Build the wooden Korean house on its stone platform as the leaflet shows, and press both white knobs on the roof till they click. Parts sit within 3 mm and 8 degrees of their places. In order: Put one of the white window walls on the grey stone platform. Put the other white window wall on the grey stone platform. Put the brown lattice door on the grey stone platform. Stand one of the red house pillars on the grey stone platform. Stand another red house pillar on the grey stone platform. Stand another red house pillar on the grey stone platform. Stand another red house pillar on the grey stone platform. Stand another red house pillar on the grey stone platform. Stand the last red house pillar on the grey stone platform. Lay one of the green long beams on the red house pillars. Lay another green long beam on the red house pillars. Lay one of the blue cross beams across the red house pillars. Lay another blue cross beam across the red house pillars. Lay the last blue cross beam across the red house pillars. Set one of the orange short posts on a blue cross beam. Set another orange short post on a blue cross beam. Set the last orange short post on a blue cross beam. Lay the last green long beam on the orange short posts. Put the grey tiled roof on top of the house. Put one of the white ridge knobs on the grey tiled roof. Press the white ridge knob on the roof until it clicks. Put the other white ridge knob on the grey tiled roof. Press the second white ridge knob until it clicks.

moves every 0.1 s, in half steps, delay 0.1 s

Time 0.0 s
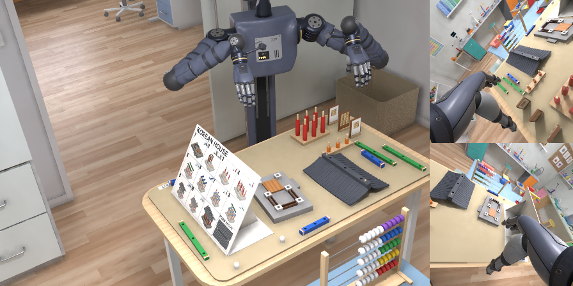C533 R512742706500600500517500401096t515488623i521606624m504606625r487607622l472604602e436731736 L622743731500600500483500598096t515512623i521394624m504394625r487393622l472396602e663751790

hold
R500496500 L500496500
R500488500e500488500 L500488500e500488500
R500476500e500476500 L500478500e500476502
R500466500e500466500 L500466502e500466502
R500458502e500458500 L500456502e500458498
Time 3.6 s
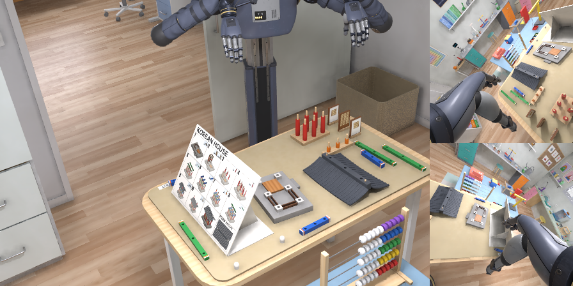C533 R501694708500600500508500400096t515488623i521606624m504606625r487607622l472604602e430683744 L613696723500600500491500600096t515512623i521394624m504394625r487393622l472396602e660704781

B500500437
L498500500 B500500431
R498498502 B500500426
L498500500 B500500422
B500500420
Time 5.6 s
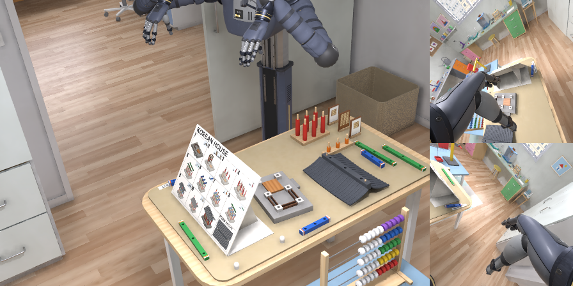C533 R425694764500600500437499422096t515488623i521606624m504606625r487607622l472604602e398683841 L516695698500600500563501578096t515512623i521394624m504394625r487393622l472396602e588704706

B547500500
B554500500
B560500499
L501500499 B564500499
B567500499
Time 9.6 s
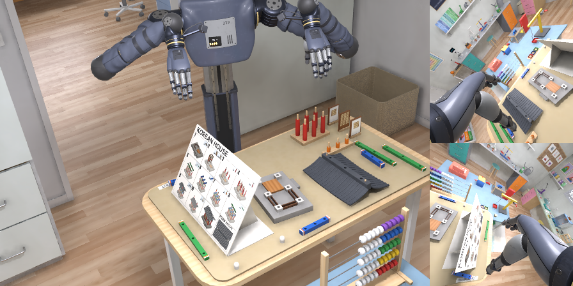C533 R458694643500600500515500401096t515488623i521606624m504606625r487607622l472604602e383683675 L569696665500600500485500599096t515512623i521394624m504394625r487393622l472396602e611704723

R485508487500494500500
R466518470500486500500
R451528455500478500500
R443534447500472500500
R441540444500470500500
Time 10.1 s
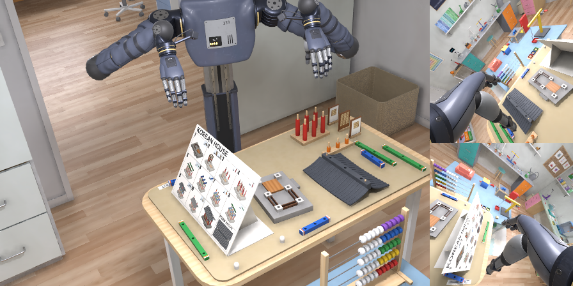C533 R451699636500600500527501404096t515488623i521606624m504606625r487607622l472604602e377685681 L569696665500600500485500599096t515512623i521394624m504394625r487393622l472396602e611704723

R445544445500470500500
R449544443498470500500
R453546441498468500500
R459546442498468500500
R469546444500468500500
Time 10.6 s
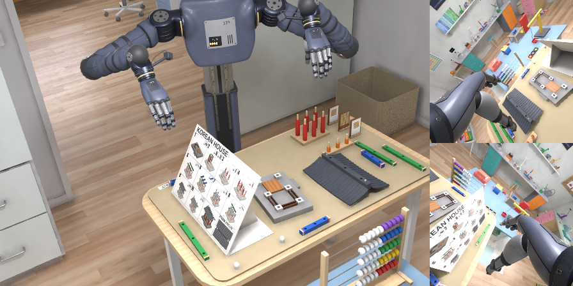C533 R436712619499600500556501417096t515488623i521606624m504606625r487607622l472604602e368690691 L569696665500600500485500599096t515512623i521394624m504394625r487393622l472396602e611704723

R483546449500468500500
R493546453498466500500
R500548458496466500500
R504548460496468502500
R508548460496468502500
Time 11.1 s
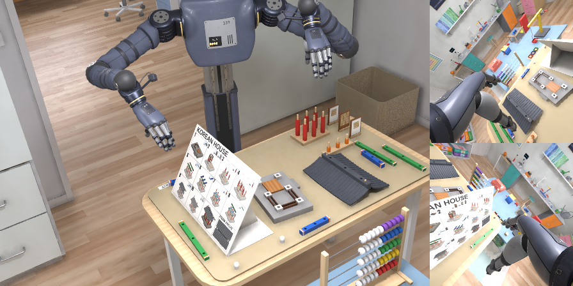C533 R434723607500600500577500436096t515488623i521606624m504606625r487607622l472604602e373694687 L569696665500600500485500599096t515512623i521394624m504394625r487393622l472396602e611704723

R510548461496468502500
R512550461496468502500
R514550461496468502500
R516552463496468500500
R518552465496468500500
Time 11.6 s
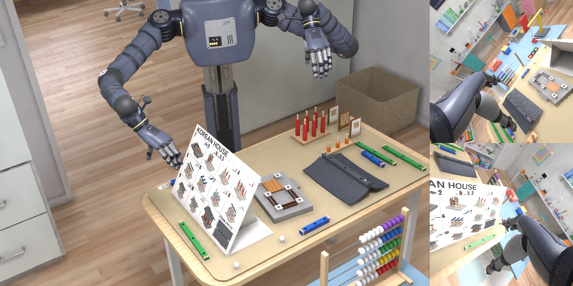C533 R437737596499600497592499462096t515488623i521606624m504606625r487607622l472604602e385699678 L569696665500600500485500599096t515512623i521394624m504394625r487393622l472396602e611704723

R520554465496468502500
R524552469496468502500
R521540477496474502500
R515524485496484502500
R506512494498492502500
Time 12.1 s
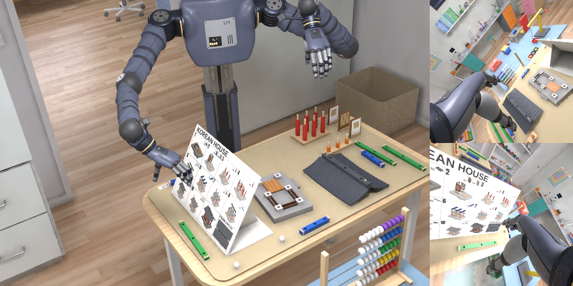C533 R442750588500600494599499488096t515488623i521606624m504606625r487607622l472604602e404700668 L569696665500600500485500599096t515512623i521394624m504394625r487393622l472396602e611704723

hold
hold
hold
hold
Lr500502500
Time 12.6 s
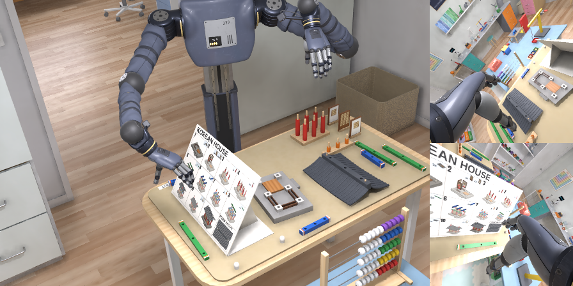C533 R443751588500600493600499490096t515488623i521606624m504606625r487607622l472604602e407699667 L569696665500600500485500599096t515512623i521394624m504394625r487393622l472396602e611704723

Li501500500m501500500r500520501l501508504
Li502500500m502500500r501552487l503537506
Lr502563458l507561486
Li502500500r502543447l506555457
Lr502516459l505528453
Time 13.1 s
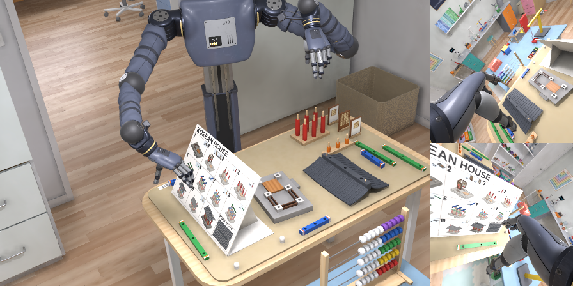C533 R443751588500600493600499490096t515488623i521606624m504606625r487607622l472604602e407699667 L569696665500600500485500599096t515512623i523394624m506394625r489455596l475447601e611704723

Lr501502485l501504471
Lr500500498l500499491
R502496502500502500500 L502500502t500496501i500507501m500504500r500499497l500499497
R503480514500508500500 L511504511500498500500t500488501i500515501m500512500r500499497e516490527
R504462528502514500500 L523510523t500489501i500514501m500512500l500500499e535478556
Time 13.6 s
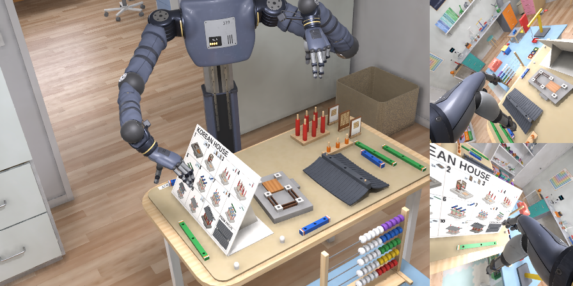C533 R443750588500600493599500489096t515488623i521606624m504606625r487607622l472604602e406699667 L569696665500600500485500599096t515510624i524399625m506396625r490460568l479461560e611704723

R505444544504520498500e428502534 L534516536500496500500t500487500i500511500m500512500e543472583
R511434555504526498500 L544520543500494500500t500488500i500511500m500512500e538478596
R515432559504528498500 L550522543500494500500t500487500i500511500m500512500e530482602
R520438561504530498500 L548524541500494500500t500487500i500511500m500512500e522484603
R525446560504530498500 L546526539500494500500t500488500i500511500m500512500e511498591
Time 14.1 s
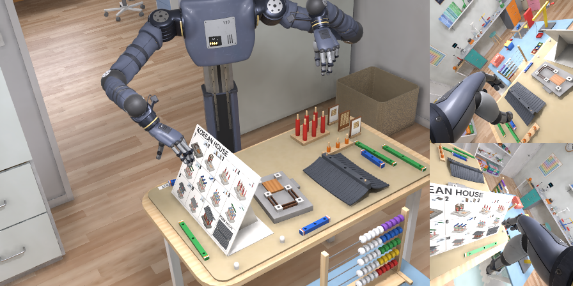C533 R446735601499600496595500467096t515488623i521606624m504606625r487607622l472604602e389699676 L580701675500600500480500598057t515490624i524419626m506416625r490460566l479461560e621698745

R527454560506530498500 L542526539500496500500t500490500i500505500m500511500e497520578
R530470562506530498500 L542530539500496500500t500498500i500505500m500505500e483550559
R536480564504530498500 L546532537500494500500t500498500m501503500e469570546
R546494565504526498500 L546538539502492500500t500499500i500503500m500502500e460576542
R556498563502522498500 L544538541502492498500t501489498i499506498m500506498r500500498l500500498e461560552
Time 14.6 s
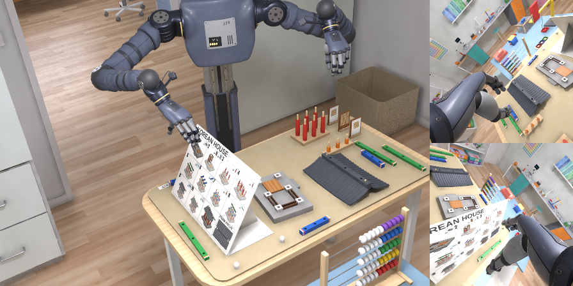C533 R454725618499600499582500442096t515488623i521606624m504606625r487607622l472604602e378697683 L592709685499600499476501597037t515480624i524428626m506428625r490460566l479461560e618707764

R565502562500518500500 L542540540502494498500t500498500i500501500m500501500r500500499l501500500e464542562
R569502560500518500500 L540540538500494498500i500498500m500499500e463540558
R569502558502516500500 L540540538500492500500r500500501l500500501
R571506556502516500500 L540542538500492500500
R571508558500516500500 L538544536502494500500
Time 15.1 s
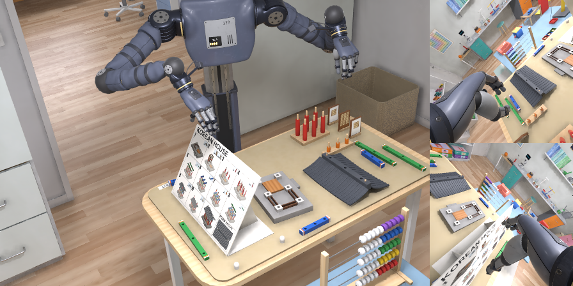C533 R472726635499600500571501429096t515488623i521606624m504606625r487607622l472604602e382700681 L603720696499600499469500595033t515477624i524429625m506429625r490460566l479461559e607721779

R569510560500516500500 L536544536502494498500
R566510562500518500500 L534546536500494498500
R563510562500518500500 L532548534500492500500
R550516567500520500500 L530550532500492500500
R534524572500522500500 L528552530500492500500
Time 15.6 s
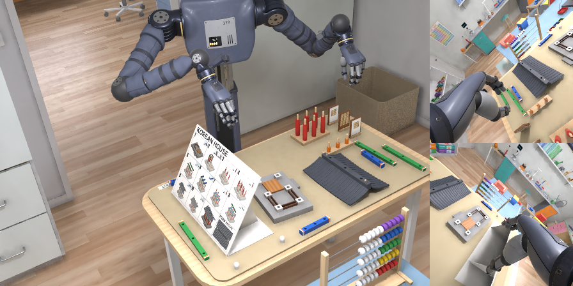C533 R489729651500600500558500419096t515488623i521606624m504606625r487607622l472604602e397706674 L612732706500600500463500593034t515478624i524428625m506429625r490460566l478461560e593730790

R512540569500518500500 L524554531500494500500
R496556562502510500500 L524552531500494498500
R491568556502504500500 L522554529500492498500
R489576547500504500500 L520556529500492500500
R490582539e480534537 L520558527500494500500
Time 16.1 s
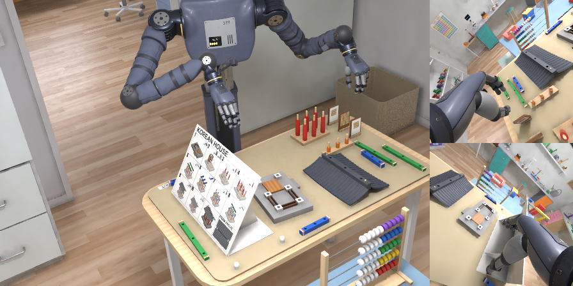C533 R491743668500600500548500412096t515488623i521606624m504606625r487607622l472604602e403717677 L619747714500600500457500590034t515478624i524428625m506429625r490460566l478461560e580735799

R492584534500502500500e480530537 L521560525500494500500
R492584530500504500500e482532537 L517560523500494500500
R492584530e484532539 L515562521
R490582527500502500500e484528539 L513564519500496498500
R488584527500502500500e484526539 L511564517500494498500
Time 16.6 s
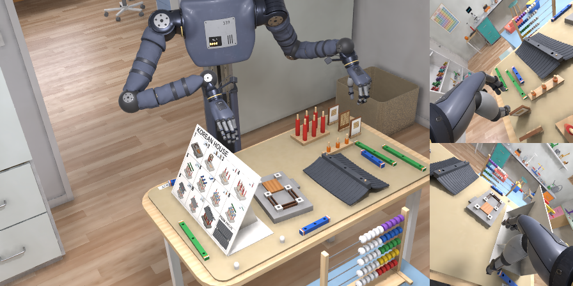C533 R489765677500600500546500411096t515488623i521606624m504606625r487607622l472604602e398726687 L624764720500600500453500588034t515478624i524428625m506429625r490460566l478461560e570737803

R489586525500502500500e486524537 L509564515500494500500
R489586521500504500500e490522535 L507564512500496500500
R491568516 L505552510
R493544512 L504534508500498500500
R498522506 L502516504
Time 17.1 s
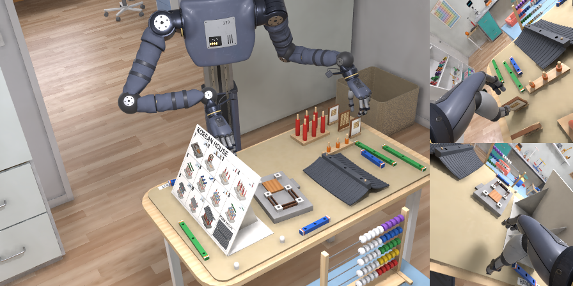C533 R486786682500600500543500410096t515488623i521606624m504606625r487607622l472604602e395732697 L626779724500600500450500587034t515478624i524428625m506429625r490460566l478461560e562739803

L500504502
R500500500
L500500500
Lt500496500i500503500m500503500
L500512500t500495499i500502500m500502500
L500524500t501483496i499508498m500507498r500500498l501500498
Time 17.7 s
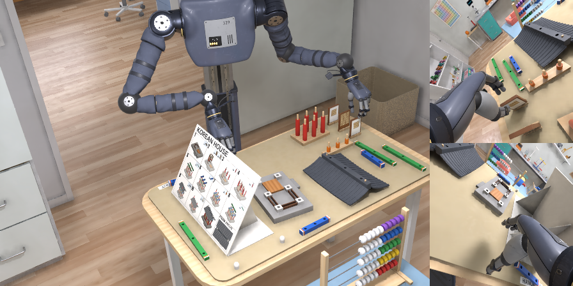C533 R486788683500600500543500410096t515488623i521606624m504606625r487607622l472604602e394733698 L626781724500600500449500586031t515476624i524430625m506430625r490460566l478461560e562740803

L500534502t500498500i500501500m500501500r499500500l501500500
L500538502t501488497i499506499m500506498r500500498l500500499
L500534504t499507502i501499501m500499501r500500501l500500501
L500522502
L500510500
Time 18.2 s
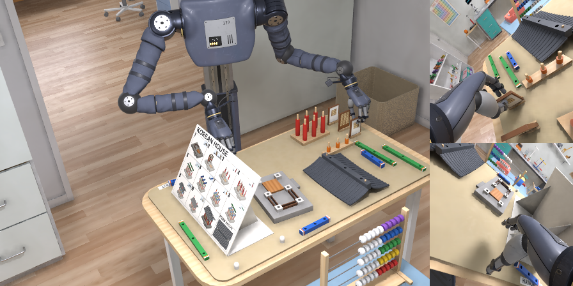C533 R486788683500600500543500410096t515488623i521606624m504606625r487607622l472604602e394733698 L626790725500600500449500586018t516468623i523435625m506435624r490460565l479461559e560741802

L500504500
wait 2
Lt500496500i500503500m500503500
Lt500494500i500505500m500504500
Lm500504500
Lt500496500i500505500m500504500
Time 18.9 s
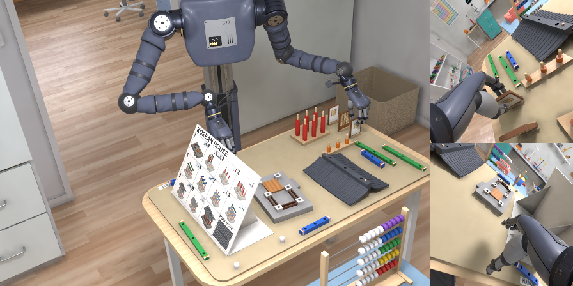C533 R486788683500600500543500410096t515488623i521606624m504606625r487607622l472604602e394733698 L626791725500600500449500586020t515470624i524436625m506435625r490460566l479461559e560741802

Lt500496500i500505500m500504500
Lt500496500i500505500m500504500
Lt500496500i500505500m500504500
Lt500496500i500505500m500504500
Lt500499500i500502500m500504500
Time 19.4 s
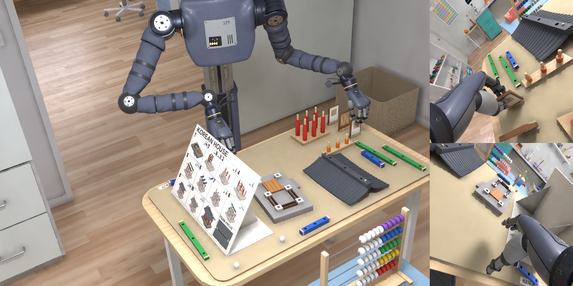C533 R486788683500600500543500410096t515488623i521606624m504606625r487607622l472604602e394733698 L626791725500600500449500586007t515464624i524443626m506441625r490460566l479461559e560741802

Lt500500499i499500499m500505500
Lt500498499i499501499m501500500
Lt501491498i499505499m500501499r500500499l500500499
Lt502484495i499508498m500504497r500500497l500500497
Lt502481494i498510497m499508496l501500497
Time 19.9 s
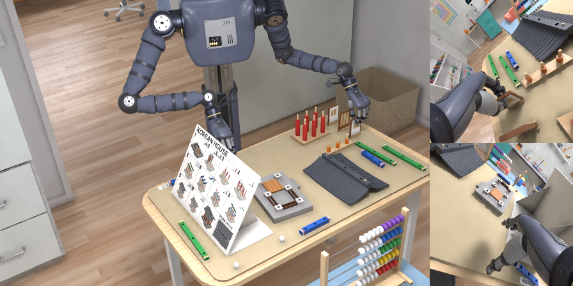C533 R486788683500600500543500410096t515488623i521606624m504606625r487607622l472604602e394733698 L626791725500600500449500586005t515464624i524444625m507444625r490460566l479461559e560741802

L500492500i498510496r500500497
L498482500r500500497l501499498
L500470500l501499498
L502462500i497510496r500500497l500500498
L502460500r500500497l500500498
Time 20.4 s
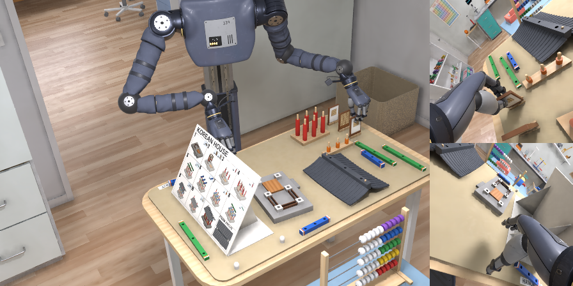C533 R486788683500600500543500410096t515488623i521606624m504606625r487607622l472604602e394733698 L626787725500600500449500586003t515463624i524445626m506444625r490460561l479460555e560740803

L500460500
L500470500r500499497l500499498
L500480500
hold
Lr500499499l500499499
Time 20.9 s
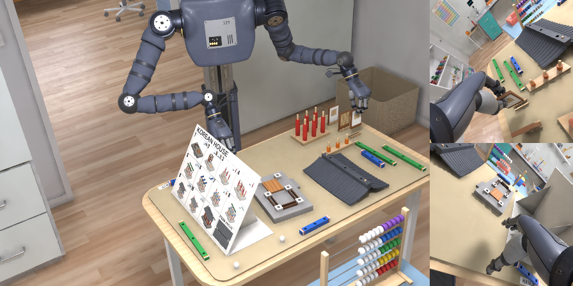C533 R486788683500600500543500410096t515488623i521606624m504606625r487607622l472604602e394733698 L626778725500600500449500586003t515462624i523445626m506444625r490459558l479460552e563739804

L500500500
hold
L500498500r499499499l500499499
L494480496
L487460489
L479444481
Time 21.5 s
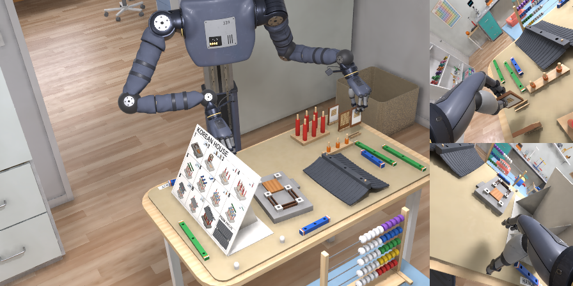C533 R486788683500600500543500410096t515488623i521606624m504606625r487607622l472604602e394733698 L626775724500600500449500586003t515462624i523445626m506444625r490458556l478458551e563738804

L472438472
L461454454500502500500
L450478437e506522462
L444492431500504500500e501528456
L442496433500504500500
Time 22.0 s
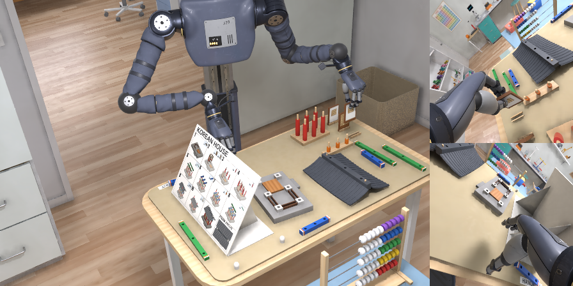C533 R486788683500600500543500410096t515488623i521606624m504606625r487607622l472604602e394733698 L615764712500600500450500587003t515462624i523445626m506444625r490458556l478458551e566740800

L442496434500504500500
L442494434
L444494431500504502500
L446496427
L448496427500504500500
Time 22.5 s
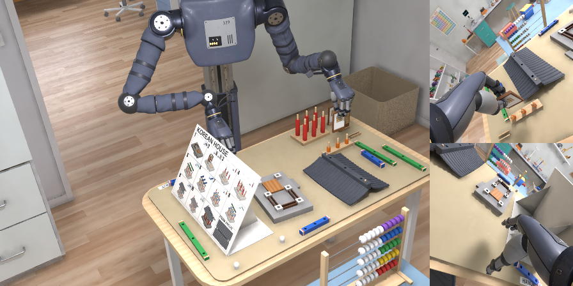C533 R486788683500600500543500410096t515488623i521606624m504606625r487607622l472604602e394733698 L600763694500600500453500588003t515462624i523445626m506444625r490458556l478458551e567747786

L446496427
L444498429498502500500
L444498429498502500500
L446498429500504500500
L448498429
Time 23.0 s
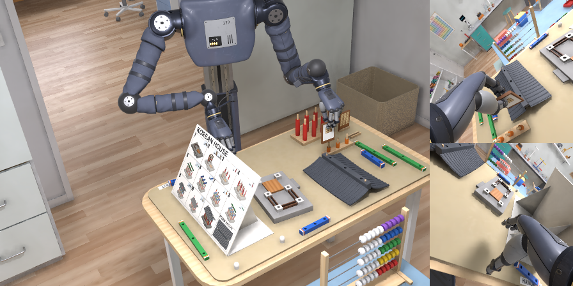C533 R486788683500600500543500410096t515488623i521606624m504606625r487607622l472604602e394733698 L585763674500600500455500589003t515462624i523445626m506444625r490458556l478458551e566752768

L448500429500502500500
L444500427498502500500e488502433
L444498429498504500500e502494436
L446498429e500492436
L448500429500502502500e508486434
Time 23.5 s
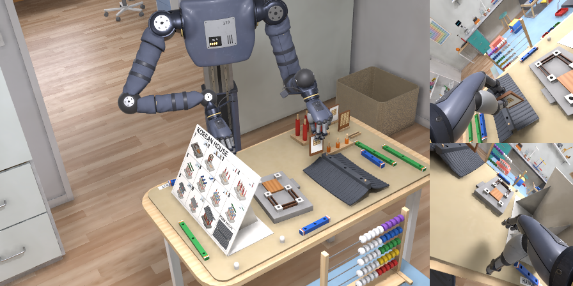C533 R486788683500600500543500410096t515488623i521606624m504606625r487607622l472604602e394733698 L571762654500600500458500591003t515462624i523445626m506444625r490458556l478458551e563753749

L448500429500502502500e504486434
L450500429500504500500e500482434
L446502427e502478434
L448504425498502500500e510470432
L450504425498502500500e502470434
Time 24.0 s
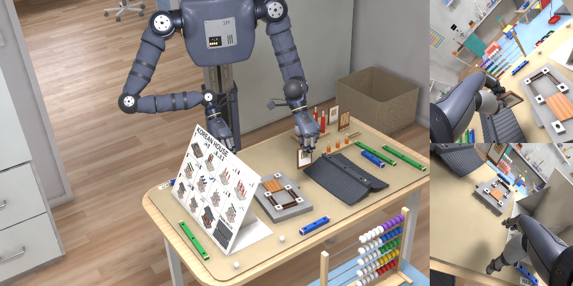C533 R486788683500600500543500410096t515488623i521606624m504606625r487607622l472604602e394733698 L556763635500600501460499592003t515462624i523445626m506444625r490458556l478458551e564748730

L452504425e502466432
L450508425498504502500e506460430
L454514425e502456432
L458522427e490458437
L469542444500502500500t503484494i498511496m499507497r500499500e480474459
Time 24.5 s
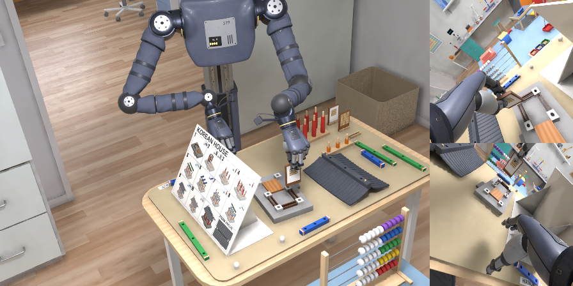C533 R486788683500600500543500410096t515488623i521606624m504606625r487607622l472604602e394733698 L544766614500600500462500592003t515462624i523445626m506444625r490458556l478458551e565738711

L480562467
L491560485498502502500
L498544498
L502524502
hold
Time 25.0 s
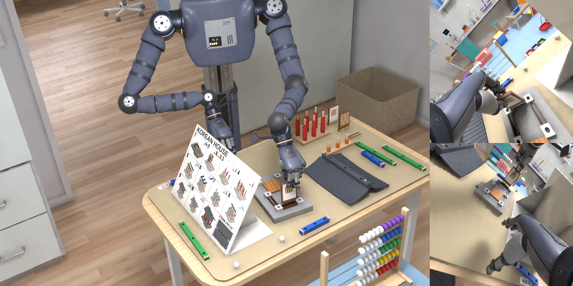C533 R486788683500600500543500410096t515488623i521606624m504606625r487607622l472604602e394733698 L540779607500600500463500593003t515463624i524446626m505444625r490457556l478458551e560735706

hold
L500502502500498500500
L502504502498496500500
L502506502498496500500
L502508502498496502500
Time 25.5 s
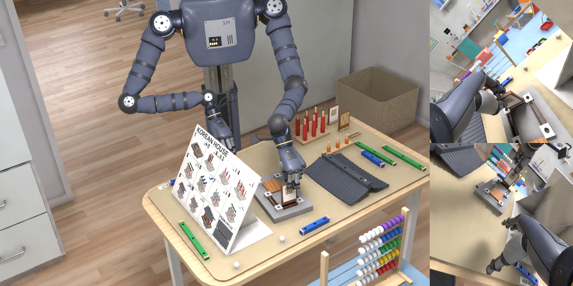C533 R486788683500600500543500410096t515488623i521606624m504606625r487607622l472604602e394733698 L540780608500600499462501592003t515463624i524446626m505444625r490457556l478458551e560736707

L500510502498496502500
L500512500498496500500
L500512500
L502514502
hold
